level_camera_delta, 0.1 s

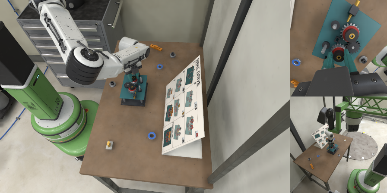R -110 819 682, 0 100 0, -85 0 -53, 29. Base. Camera 935, -5 83 56, 100 6 0

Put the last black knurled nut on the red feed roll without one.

R501501501500561500472 B500500500
